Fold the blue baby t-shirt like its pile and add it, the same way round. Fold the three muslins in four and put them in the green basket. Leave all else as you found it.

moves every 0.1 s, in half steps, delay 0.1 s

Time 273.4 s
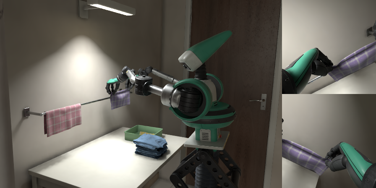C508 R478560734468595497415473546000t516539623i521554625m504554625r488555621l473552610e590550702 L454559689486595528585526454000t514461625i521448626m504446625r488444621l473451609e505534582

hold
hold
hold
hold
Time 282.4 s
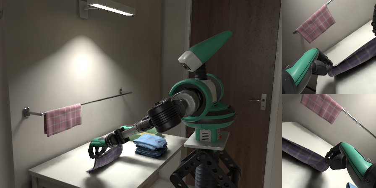C508 R473621598463592510418462544000t518545622i523556626m504550624r488545619l473551609e545578661 L449620552471592526581538456000t514458624i521448626m502447624r488453619l473452608e523546465

R537540485503502505500 L534538479503500505500
R534536485503500505500 L533534481502500504500
R532532485 L531530482502500504500
R529528485503500503500 L529528482502500504500
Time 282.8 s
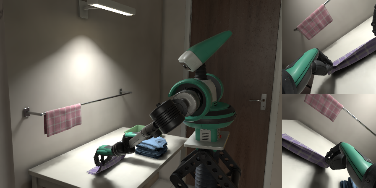C508 R481629594459590512420458543000t518545622i523556626m504550624r488545619l473551609e547583658 L456628548468591527580541457000t514458624i521448626m502447624r488453619l473452608e525546464

R527524487 L524524484502500504500
R525522490502500501500 L523520486
R522518490500500503500 L520518486502500501500
R521516492e501506490 L518516489502500501500
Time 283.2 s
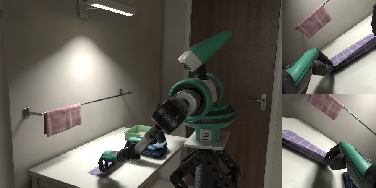C508 R486635591457589513421456542000t518545622i523556626m504550624r488545619l473551609e549587655 L462633545466590529579544457000t514458624i521448626m502447624r488453619l473452608e527546463

R517514493502500501500 L515514489
R512512495502500501500 L512510492500500503500
R508506497 L508506494
hold
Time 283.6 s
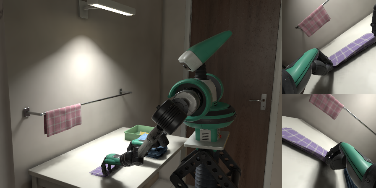C508 R489637589456589513422454542000t518545622i523556626m504550624r488545619l473551609e549588654 L465636543465589529578545457000t514458624i521448626m502447624r488453619l473452608e527547463

hold
hold
Rt502527485i497480491m501494496r500503501l499502500 Lt506466482i497522490m502507496r500498501l500498501
R504502501t499509495i498493496m501504499r499510502l498509501 L500500497t503486493i499506497m501498499r499490502l498492501
Rt498487501i500509499m500516501r499519503l499516501 Lt501509499i499489499m501487500r499482502l499482501
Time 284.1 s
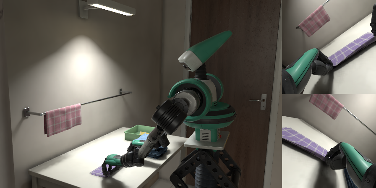C508 R489637589456589513422454542000t517545622i521556626m504550624r488545619l473551609e549588653 L465636543465589529578545457000t514458624i522448626m503447625r488453619l473452609e527546463

Rt498478502i502513499m500514500r499522502l500516500 Lt501518501i499484500m501484501r499480501l499480501
Rt497476503i501513500m500516501r500515500l500509500 Lt501521501i499481499m501486501r500487501l501485500
Rt499487501i500507500m500508500r500508500l500507500 Lt500513501i500490500m501494501r500493500l501492499
Rt500497500m500504501l500504500 Lt500504500i500497499r500498500
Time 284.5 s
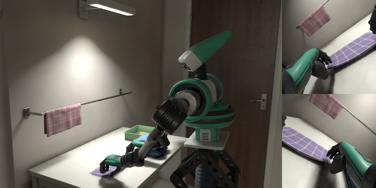C508 R490637589456589513422455542026t515527624i521569625m504566624r487568622l472569609e549588654 L465636543464589529578545457026t515473624i521432626m504431625r487432621l472431610e527546463

Rt500499500r500501500 Li500501500
R501500498 L503500500i500501500
R503500497 L504500498
R505498497 L505500497e510502498
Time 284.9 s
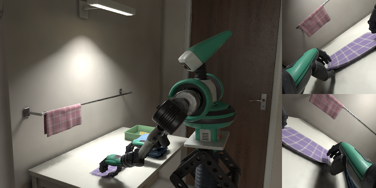C508 R490637589456589513422455542031t515524624i521570625m504570625r487571622l472573609e549588654 L465636543464589529578545457031t515476624i521430625m504430626r487430621l472428609e527546463

R508498497t500499501 L507498498e510500498
R510498495 L510498495e511498496
R512496492 L514496493e512492495
R515498492 L515496492e514494496
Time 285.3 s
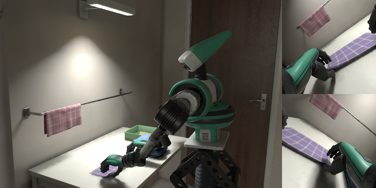C508 R492637588456589513421455542032t515523625i521570625m504570625r487571621l472573609e549588653 L467636542464589529578545457032t515476624i521430625m505430626r487430621l472427609e529546462

R515494492 L515494492e515494495
R514490491 L515490492e521494492
R512484489 L515486495500500497500
R512478489500500497500 L514478496
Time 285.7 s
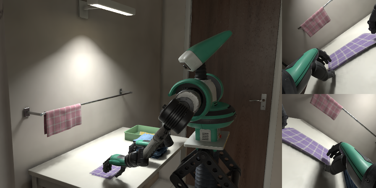C508 R495635586456589513421455542032t515523625i521570625m504570625r487571621l472573609e549588652 L470634540465589529579545458032t515477624i521430625m505430626r487430621l472427609e534544460

R511474488 L514474496498500496500
R508476491500500497500 L511476496
hold
R500496500
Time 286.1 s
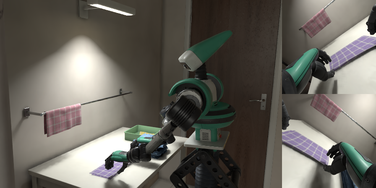C508 R497631584457590513421456542032t515523625i521570625m504570625r487571621l472573609e548588651 L473630539466590528579543457032t515477624i521430625m505430626r487430621l472427609e538542459

L499498502
hold
hold
R497496500501496498500 L500498500497504500500
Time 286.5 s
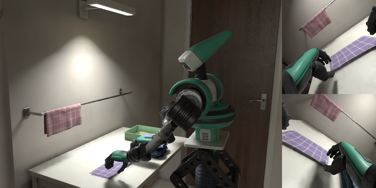C508 R496631584458590513421456542032t515523625i521570625m504570625r487571621l472573609e548588651 L473629540466590528579543457032t515477624i521430625m505430626r487430621l472427609e539542459

R493492502504492495500 L500494500493508502500
R490490502505488494500 L499492502492510503500
R492490503507486492500 L500490503492512503500
R489490504508486491500 L500492503490514502500
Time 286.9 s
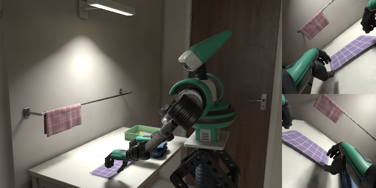C508 R495629584460591513417458536032t515523625i521570625m504570625r487571621l472573609e548586653 L473628540466590526576542451032t515477624i521430625m505430626r487430621l472427609e539541459

R487488502508484491500e488476516 L499490502490514502500
R486488501506482490500e487474518 L497490503490514502500
R485488502508482491500 L499490504489516504500
R483488504509480489500 L500490506489518504500
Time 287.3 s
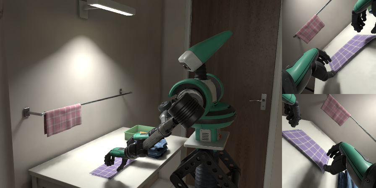C508 R492627585465593514410463522032t515523625i521570625m504570625r487571621l472573609e545581657 L472626540467592523568539439032t515477624i521430625m505430626r487430621l472427609e540539459

R483488501509480489500 L500490506489518504500
R483488501508478488500 L499490507489518504500
R482488500506478490500 L499492507487520502500
R482490500506476490500 L499492510487522502500
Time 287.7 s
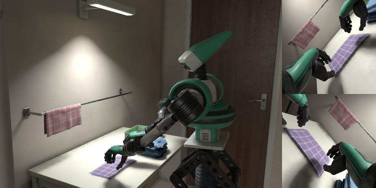C508 R489625585470594514405470505032t515523625i521570625m504570625r487571621l472573609e544576661 L472624541468593519558535427032t515477624i521430625m505430626r487430621l472427609e539537459

R479490500506476490500 L499492510489524504500
R479490500506474490500e496468517 L501492511489524504500
R477492499506474490500e494468516 L501494511489524504500
R477494499504472490500e497472516 L501496511489526501500
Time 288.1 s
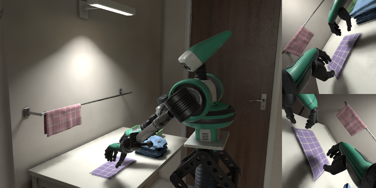C508 R484623585475596514404477486032t515523625i521570625m504570625r487571621l472573609e543570664 L473623544468593517543530415032t515477624i521430625m505430626r487430621l472427609e536534460

R476498500502472489500e501478517 L501498511489526501500
R474498499501470490500t500501499e500476516 L501498514490528502500
R471500496499470492500 L501500517492530501500
R468502494498468490500 L503502521492532501500
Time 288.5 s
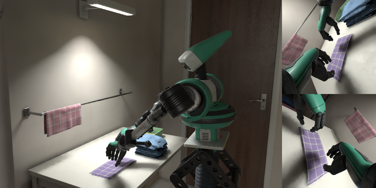C508 R479623584480597510407485465032t515524624i521570625m504570625r487571621l472573609e543565667 L473623546471594516524524406032t515477624i521430625m505430626r487430621l472427609e531532462

R464500493498466490500 L503502524489534501500
R464502490499464489500 L505502528489538501500
R462504488499464489500 L505504531490538499500
R464506487498464490500 L505504531491536498500
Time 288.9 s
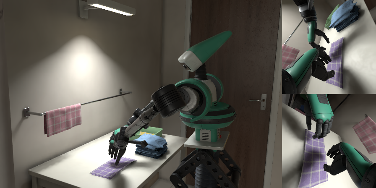C508 R473624583485599506417491446031t515524624i521570625m504570625r487571621l472573609e541561666 L474624551474595516502517402032t515477624i521430625m505430626r487430621l472427609e526533464

R462506486498464490500e483476474 L505506531491536498500
R465508485498466490500e481482467 L505506531492534501500
R466508487497470492500e483496464 L506506529492532501500
R472510486498472493500 L508508528493528499500
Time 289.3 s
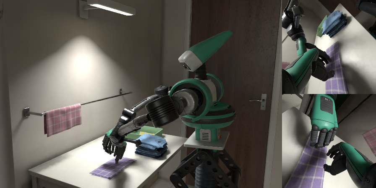C508 R465626580492600502432496427031t515524624i521570625m504570625r487571621l472573609e537557661 L475625558478596516477511403032t515477624i521430625m505430626r487430621l472427609e521542466

R475508486498476493500 L505506525493524499500
R482510487500480494500 L504508522494522500500
R486510488498482496500 L503508518496518499500
R492512491497486497500e500530476 L505512512497512500500
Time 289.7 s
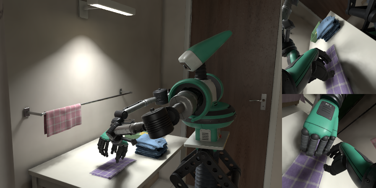C508 R460628576497600499446497416031t515524624i521570625m504570625r487571621l472573609e535561651 L477627563482597515459506409032t515477624i521430625m505430626r487430621l472427609e517556469

R497516492498490499500e503530481 L505512510497508500500
R498520493498494499500 L503516508498508499500
R498522496498494499500 L502520507498506499500
R498524496 L502522504500504500500
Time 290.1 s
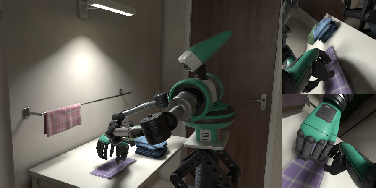C508 R460631575498600498451497413031t515524624i521570625m504570625r487571621l472573609e535566648 L477630564483597515454505411032t515477624i521430625m505430626r487430621l472427609e516559471

R500522497500498500500 L503520503
R501520498 L502518501500502500500
R500516500 L500518500
R499516502 L500516500
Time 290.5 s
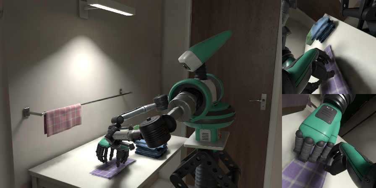C508 R459636575498600497452497412031t515524624i521570625m504570625r487571621l472573609e536569645 L477635565483597515452505412032t515477624i521430625m505430626r487430621l472427609e515563472

R500514500 L500514500
R500512500 L500512500
R500512500 L500510500
R500510500 L502510501
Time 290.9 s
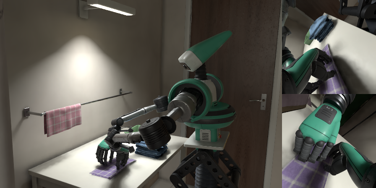C508 R459639575498600497452497412031t515524624i521570625m504570625r487571621l472573609e536570644 L477637565483597515452505412032t515477624i521430625m505430626r487430621l472427609e515564473

R500508500 L502508501
Lt500499500
R500506500t501502500m500499500r500495500l500495500
Rt501506499i500497499m500498499
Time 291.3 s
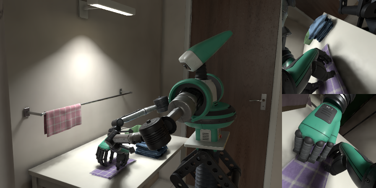C508 R459640575498600497452497412031t514524624i521570625m504570625r487570621l472572609e536571644 L477638565483597515452505412032t514477624i521430625m505430626r487430621l472427609e515565473

Rt501509498i500496499m500497499
Rt501508499i500497500
Rt501504500r500499500l500499500 Lt501498500
Rt500500501r500498500l500498500
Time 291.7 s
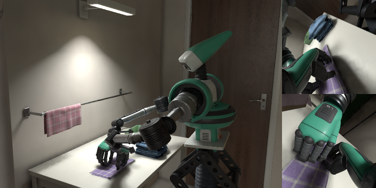C508 R459640575498600498452497412021t515531623i521567624m504568624r487566621l472568609e536571643 L477638565483597515452505412032t515477624i521430625m505430626r487430621l472427609e515565473

Rm500499500
Rt501505499i500497500m500497500r500498500l500498500 Lt501495500i500504500m499505500r500504500l500505500
Rt502518494i500490498m500493499r500498500l500498500
Rt504530487i499483495m500490497l500498500 Lt500494500i500505500m500506500r500505500l500505500
Rt503528487i499483494m500490497r500497500l500497500 L500508500t501494500i500505500m500506500r500505500l500505500
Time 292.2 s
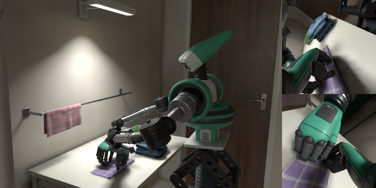C508 R459640574498600497452497412005t517542620i521561624m504562624r487563621l472565609e536571643 L477638565483597515452505412027t514476625i521433625m504434626r487433621l472432609e515565473

Rt502520490i500485495m501492498r500497500l500497500 Lt501494500i500505500m500506500l500505500
Rt503519490i500484494m501493498r500496500l500496500 Lt501494500i500505500m500506500r500505500l500505500
Rt503520489i499482493m501492497r500496500l500496500 Lt501493500i500506500m500506500r500505500l500505500
Rm500491497 Lt501492500i500506500m500506500r500505500l500505500
